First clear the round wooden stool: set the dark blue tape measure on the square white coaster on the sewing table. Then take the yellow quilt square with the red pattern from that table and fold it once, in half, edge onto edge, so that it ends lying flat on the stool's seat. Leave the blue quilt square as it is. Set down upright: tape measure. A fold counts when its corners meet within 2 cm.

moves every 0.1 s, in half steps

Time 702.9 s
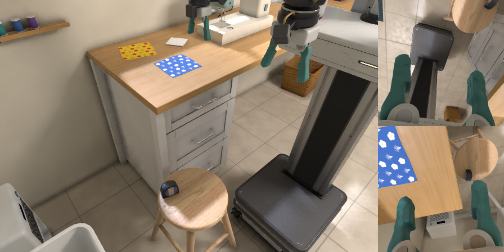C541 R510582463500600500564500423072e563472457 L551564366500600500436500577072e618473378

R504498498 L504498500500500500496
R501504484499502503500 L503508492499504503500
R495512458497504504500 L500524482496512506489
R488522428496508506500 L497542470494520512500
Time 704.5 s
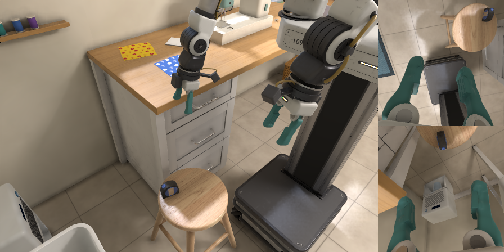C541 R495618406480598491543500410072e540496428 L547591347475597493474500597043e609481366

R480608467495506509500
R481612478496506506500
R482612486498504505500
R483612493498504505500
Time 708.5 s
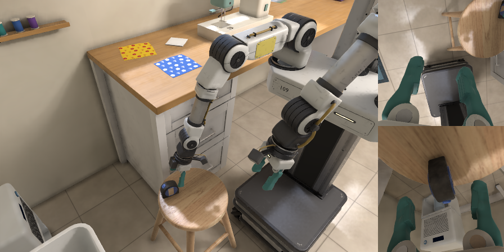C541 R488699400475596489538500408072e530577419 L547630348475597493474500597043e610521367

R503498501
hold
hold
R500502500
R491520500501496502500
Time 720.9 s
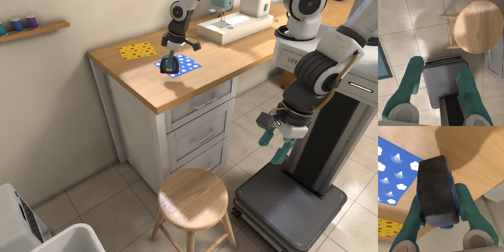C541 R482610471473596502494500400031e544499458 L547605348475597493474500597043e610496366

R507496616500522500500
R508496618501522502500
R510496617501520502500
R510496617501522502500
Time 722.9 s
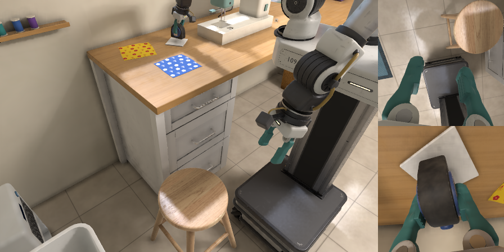C541 R487614564478596516442500418031e542531498 L547605348475597493474500597043e609496366

hold
R497508499
R496522500
R496526500
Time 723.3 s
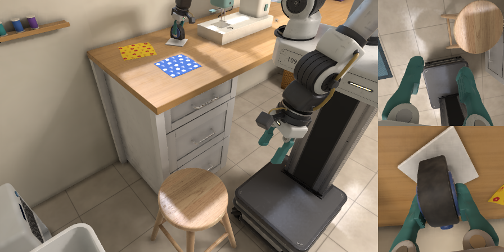C541 R486616564478596516442500418031e542533498 L547605348475597493474500597043e609496366

R498522501500500500532
R500512500
hold
hold
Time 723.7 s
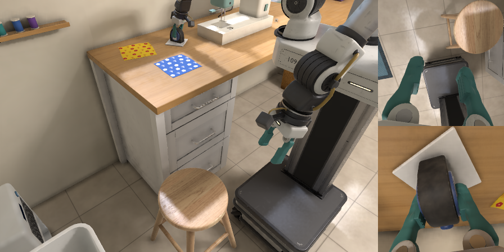C541 R486619564478596516442500418033e541536499 L547605348475597493474500597043e609496366

hold
hold
hold
hold
R504466498
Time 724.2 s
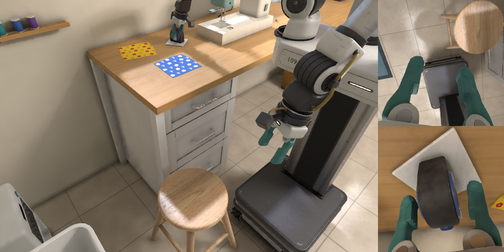C541 R486619564478596516442500418063e541536499 L547606348475597493474500597043e609496366

R501434497
R496402491501504502500
R488398479501510502491
R470424457504522503500
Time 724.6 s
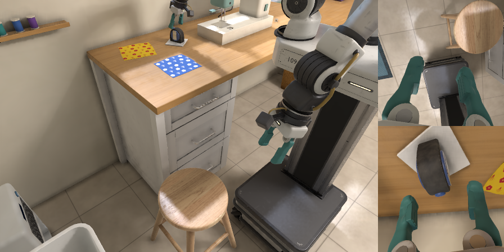C541 R485604563477596517440500420063e542526496 L547605348475597493474500597043e609496366

R453462434504534505484
R440492420505542506500
R439504419508542507480
R440516418508542507500
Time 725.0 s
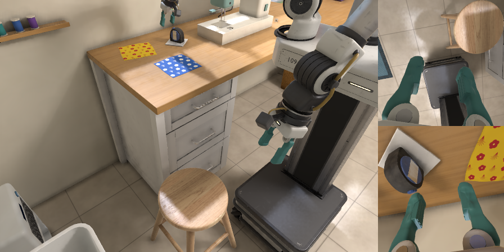C541 R474600549479594526422500437040e535521483 L547606348475597493474500597043e609496366

R441528419509542505494
R442542421509542505500
R443548423509540505496
R455544433507534505500
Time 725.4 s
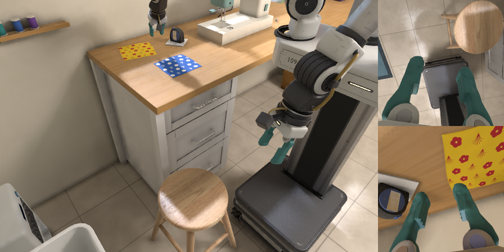C541 R462608534485592536408500460030e527529470 L547606348475597493474500597043e609496366

R466532448506526504500
R482516471504516503500
R494506487
hold
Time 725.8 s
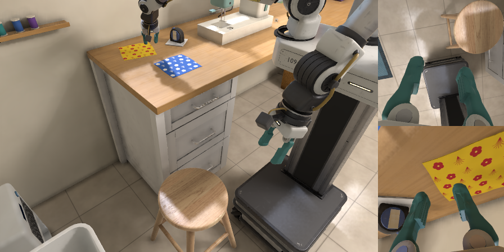C541 R457612528488591541404500473030e524536465 L547606348475597493474500597043e610496366

hold
hold
R495520513500502500500
R488542526500506500500
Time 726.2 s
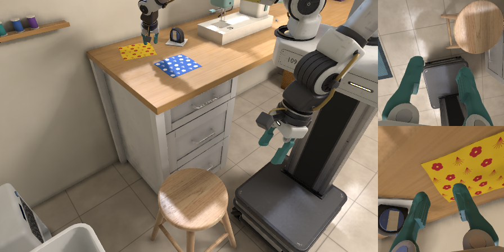C541 R457615529489591541404500473030e524537466 L547606347475597494474500597043e610496366

R489560528500508500500
R493560521
R498550510
R502534504
